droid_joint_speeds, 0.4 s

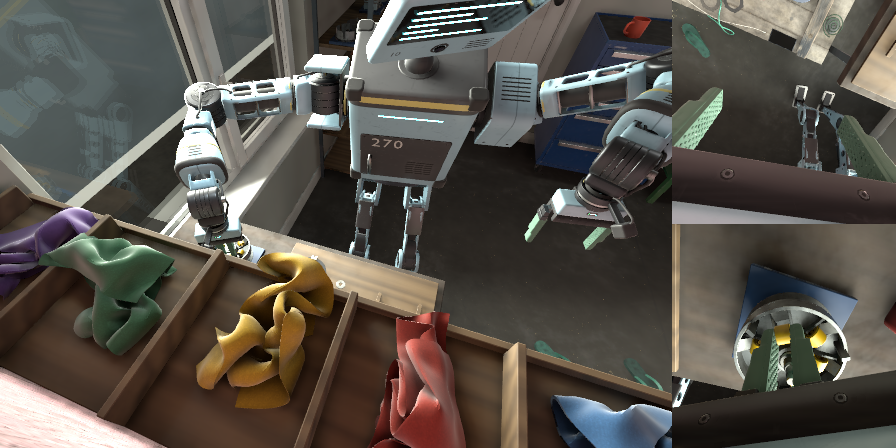R joints 119 71 -114 97 -89 74 4, 460 -459 913, 0 0 -100, 36 -93 0, 13. L joints -10 127 36 110 120 -80 38, 432 340 1122, 0 0 -100, 0 -100 0, 110. Torso joints 457. Base. Camera 940 -54 1685, -63 -12 -76, -18 98 -1

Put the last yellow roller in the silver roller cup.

[-0.03, 0.00, 0.00, -0.01, -0.01, -0.03, 0.00, 0.91, 0.00, 0.00, 0.00, 0.00, 0.00, 0.00, 0.00, 0.00, 0.000, 0.000, 0.000, 0.000]
